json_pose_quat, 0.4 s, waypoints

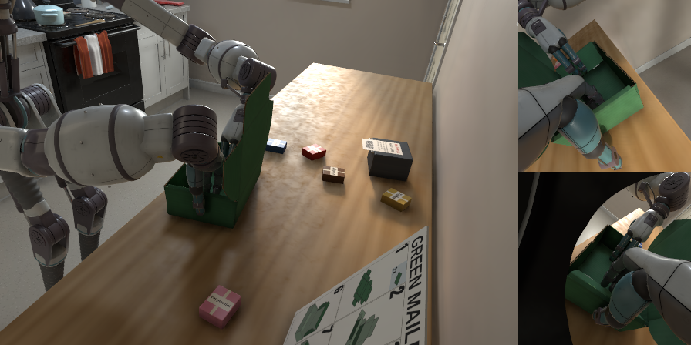R 735 -161 903, 0 0 -100, -19 98 0, 47, tips 22 24 154, 30 91 155, 6 91 154. L 705 66 877, 0 7 -100, -8 99 7, 105, tips 21 5 154, 30 -120 155, 6 -121 155. Base. Camera 1086 -780 1416, -29 80 -52, 92 38 7
{"right": {"position": [0.735, -0.161, 0.903], "rotation": [0.002, -0.095, 0.995, -0.001], "gripper": 0.047, "thumb": [0.022, 0.024, 0.154], "index": [0.030, 0.091, 0.155], "middle": [0.006, 0.091, 0.154]}, "left": {"position": [0.705, 0.066, 0.877], "rotation": [0.003, -0.038, 0.999, 0.034], "gripper": 0.105, "thumb": [0.021, 0.005, 0.154], "index": [0.030, -0.120, 0.155], "middle": [0.006, -0.121, 0.155]}, "base": [0.000, 0.000, 0.000]}

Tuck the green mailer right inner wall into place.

{"right": {"position": [0.736, -0.160, 0.892], "gripper": 0.044, "thumb": [0.021, 0.026, 0.153]}, "left": {"position": [0.705, 0.066, 0.872], "rotation": [-0.001, -0.038, 0.998, 0.043], "gripper": 0.107, "index": [0.029, -0.120, 0.155], "middle": [0.006, -0.125, 0.156]}}
